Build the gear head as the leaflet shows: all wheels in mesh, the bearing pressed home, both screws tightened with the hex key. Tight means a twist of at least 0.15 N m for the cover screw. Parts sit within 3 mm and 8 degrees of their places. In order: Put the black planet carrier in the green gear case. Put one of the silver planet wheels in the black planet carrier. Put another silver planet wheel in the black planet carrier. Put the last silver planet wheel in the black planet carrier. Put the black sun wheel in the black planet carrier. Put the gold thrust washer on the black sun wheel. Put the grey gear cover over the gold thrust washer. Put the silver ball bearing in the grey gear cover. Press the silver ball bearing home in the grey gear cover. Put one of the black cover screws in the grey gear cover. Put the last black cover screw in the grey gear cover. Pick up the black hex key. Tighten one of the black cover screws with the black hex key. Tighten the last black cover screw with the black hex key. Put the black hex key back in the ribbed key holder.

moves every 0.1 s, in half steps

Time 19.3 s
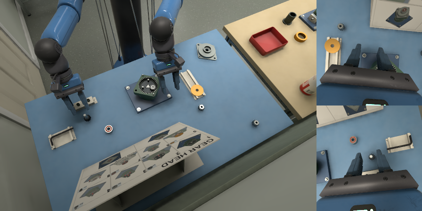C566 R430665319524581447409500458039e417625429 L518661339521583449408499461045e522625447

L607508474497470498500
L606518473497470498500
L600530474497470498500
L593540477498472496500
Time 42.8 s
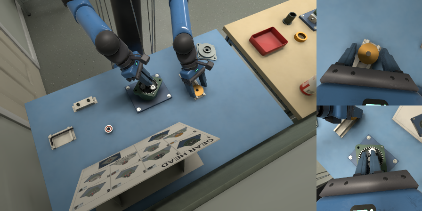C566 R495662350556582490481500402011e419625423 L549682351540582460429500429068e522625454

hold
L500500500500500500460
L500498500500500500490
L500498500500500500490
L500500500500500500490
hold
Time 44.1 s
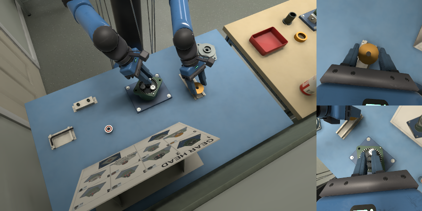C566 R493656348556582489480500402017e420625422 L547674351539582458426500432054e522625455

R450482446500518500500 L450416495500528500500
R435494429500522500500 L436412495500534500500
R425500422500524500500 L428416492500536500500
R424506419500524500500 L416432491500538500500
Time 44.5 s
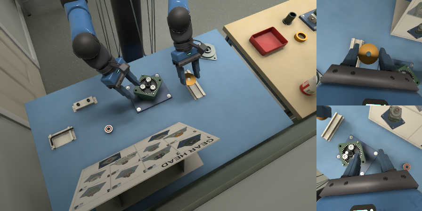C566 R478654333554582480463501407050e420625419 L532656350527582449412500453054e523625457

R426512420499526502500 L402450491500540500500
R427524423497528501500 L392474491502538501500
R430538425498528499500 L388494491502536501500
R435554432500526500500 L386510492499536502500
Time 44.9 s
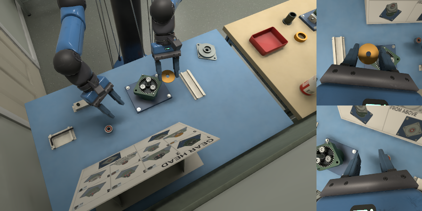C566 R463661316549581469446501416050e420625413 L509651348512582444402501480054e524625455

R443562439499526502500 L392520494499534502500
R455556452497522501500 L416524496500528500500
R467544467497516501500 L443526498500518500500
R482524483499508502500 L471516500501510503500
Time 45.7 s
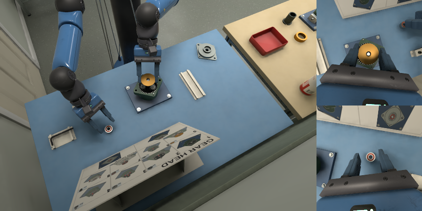C566 R454672307544581462434500425050e419624409 L493656347501582443400500498054e523625452

L498502499
L498506499
L500508500501500498500
L501508503
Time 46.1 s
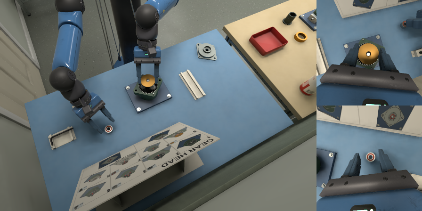C566 R454673307544581462434500425050e419624409 L492658347501583444400500498054e523625452

L501510503
L500510500
L500506500
hold
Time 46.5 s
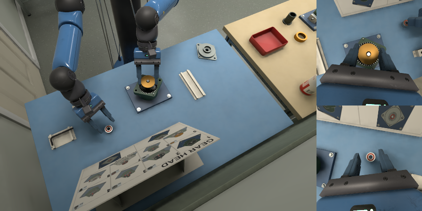C566 R454673307544581462434500425050e419624409 L492660347501583444400500498054e523625452

hold
hold
L500508500
L500518500
L500520500
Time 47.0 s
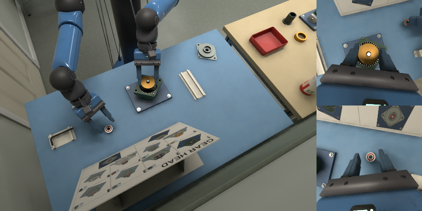C566 R454673307544581462434500425050e419624409 L492662347501583444400500498054e524625453

L500518500500500500510
L500510500500500500508
hold
hold
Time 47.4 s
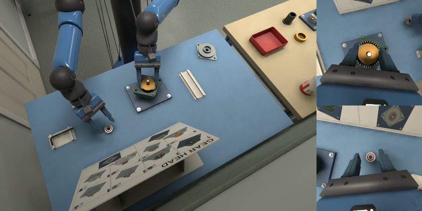C566 R454673307544581462434500425050e419624409 L492664347501583444400500498063e524625453

hold
hold
L500496500
L500476500
L503454502500498500500
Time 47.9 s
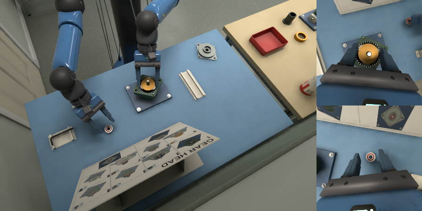C566 R454673307544581462434500425050e419624409 L493662347501583444400500498062e524625453

L512450511499490502500
L529460522500480500500
L554478542501464498500
L577492560500450500500
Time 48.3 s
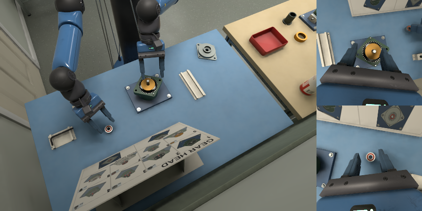C566 R454673307544581462434500425050e419624409 L499654352510583445402500482062e525625456

L588500570500442500500
L590500574500440500500
L590500574503440499500
L588502573503440499500
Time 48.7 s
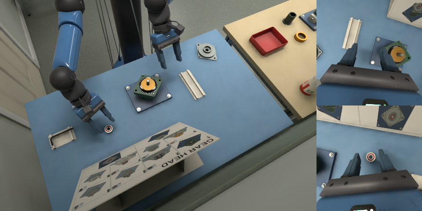C566 R454672307544581462434500425050e419624409 L519653368532583454418500442062e529624467

L587506572501438498500
L587510574501438498500
L586516576500438500500
L584522575500438500500
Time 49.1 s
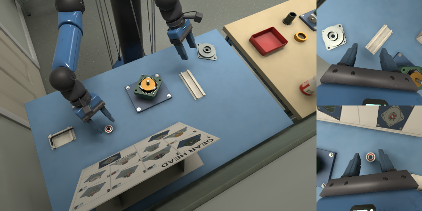C566 R454673307544581462434500425050e419624409 L538656384548583474453499412062e529622475

L580530574501438498500
L577536572503438499500
L573540570502440501500
L569544566500442500500
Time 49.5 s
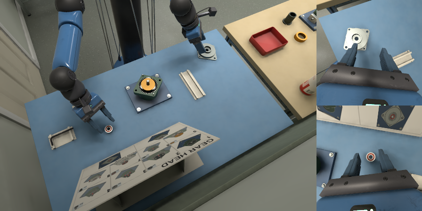C566 R454672307544581462434500425050e419624409 L555663399554584498497500400062e522620480

L556540556501452498500
L541532540501464498500
L521518522500480500500
L507506507
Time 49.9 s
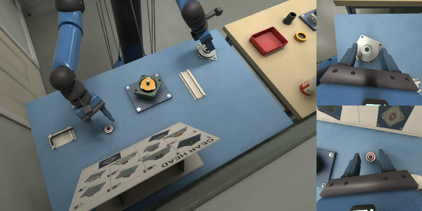C566 R454673307544581462434500425050e419624409 L564670408553584513524500403062e516621479

hold
hold
L507516505500498500500
L513532509
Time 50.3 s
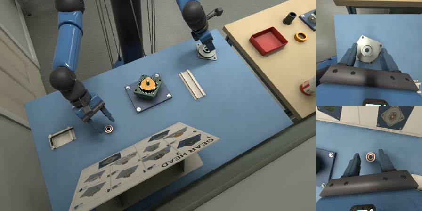C566 R454673307544581462434500425050e419624409 L564671409552584514525500403062e516621479

L512534508501498498500
L507528505
L503524502
L502520501
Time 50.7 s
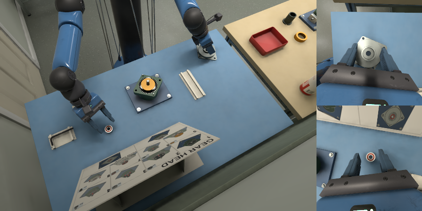C566 R454673307544581462434500425050e419624409 L566678410553584515526500403062e515621478

L500512500
hold
hold
L500498500499500502460
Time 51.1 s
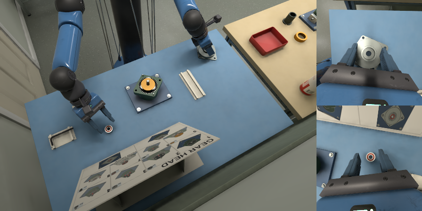C566 R454673307544581462434500425050e419624409 L566680410553584514526500403062e515621478

L500498500499500502460
L500500500500500500460
L500500500
L500500500500500500460
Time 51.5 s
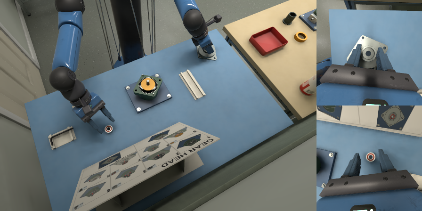C566 R454673307544581462434500425050e419624409 L566680410553584514526500403043e515621478

L500500500500500500490
L500498500500500500490
L500498500500500500490
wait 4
L495474497500504500500
L488448489500510500500
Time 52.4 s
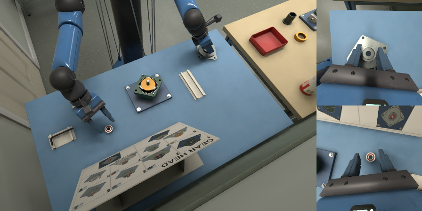C566 R454673307544581462434500425050e419624409 L566677409553584514525500403043e515621479

L472436474500526500500
L455430457500544500500
L444426447500552500500
L440426442500556500500
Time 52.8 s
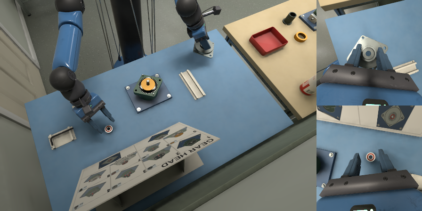C566 R454673307544581462434500425050e419624409 L557662401554584498496500400043e521620482

L436432437500558500500
L430440433500560500500
L422454430500560500500
L417468426500560500500
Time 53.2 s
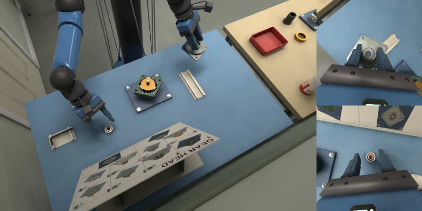C566 R454673307544581462434500425050e419624409 L542649387549584475454500411043e528621478

L412480423500560500500
L411492425499558502500
L411500425501556503500
L408504425502556501500
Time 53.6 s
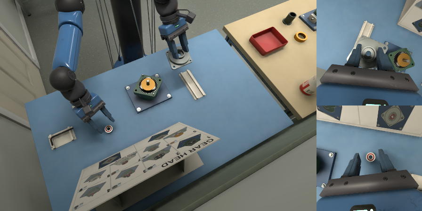C566 R454673307544581462434500425050e419624409 L523647371533584457420501439043e529624467

L408506425500558500500
L407508427499558502500
L409512428499556502500
L414514434499552502500
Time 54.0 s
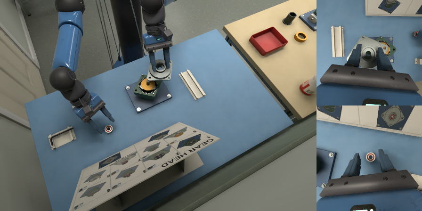C566 R454673307544581462434500425050e419624409 L503649355513584447403501478043e525625456

L435522450499540502500
L460526470500526500500
L482518488500514500500
L493506495
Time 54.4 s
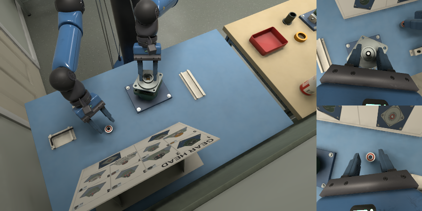C566 R454673307544581462434500425050e419624409 L492654348501584446400501499043e523625450

hold
hold
L502500501499500502500
L502502501
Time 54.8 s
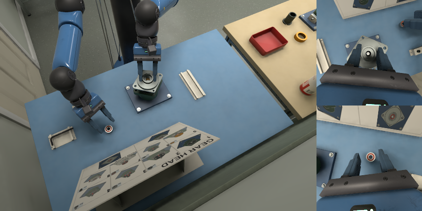C566 R454673307544581462434500425050e419624409 L493654348500584445400500499043e523625451

L500504500
L500508500
L500510500
L502512501
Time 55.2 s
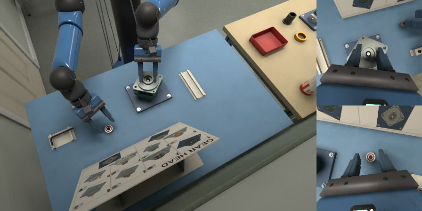C566 R454673307544581462434500425050e419624409 L493656347500584445400500499043e523625451

L499514502
L499514502
L500514500
L502514501
